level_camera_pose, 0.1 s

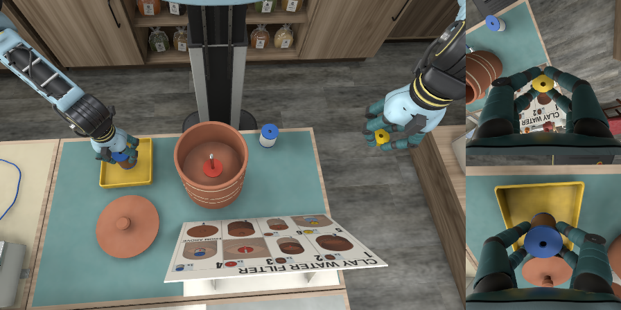R -298 741 320, 0 100 0, 100 0 7, 36, tips 19 -26 131, 19 26 131, -19 25 131, -19 -25 131. L 303 468 248, 0 100 0, 95 0 -32, 4, tips 20 8 129, 19 -12 130, -19 -13 130, -19 11 130. Base. Camera 818, 3 92 40, 100 -3 0
R425685330500600500600500507036t500500500i500500500m500500500r500500500 L576617312500600500595500468004t500500500i500500500m500500500r500500500 B500500500

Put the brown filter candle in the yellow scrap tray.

R425686330500600500600500507021t499514496i503476492m503477492r503523492 L576617312500600500595500468000t499493497i500512494m500514494r500486493
